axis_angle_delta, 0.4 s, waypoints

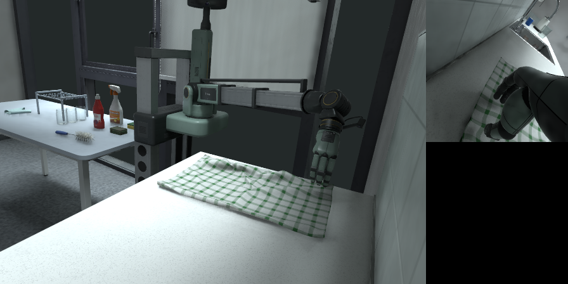R 800 -517 960, -1 -1 -100, 5 -100 1, 48, tips 14 15 124, 21 78 125, 4 78 125, -13 79 122. Camera 869 -1353 1292, -45 84 -30, 87 49 7

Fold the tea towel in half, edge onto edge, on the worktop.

position: 0.4 -0.1 -1.4; rotation: 0.99 0.16 0.00 1.1; gripper: 6.5; thumb: 0.0 -1.0 0.0; index: 0.0 1.0 0.0; middle: 0.0 1.0 0.0; ring: 0.0 1.0 0.0
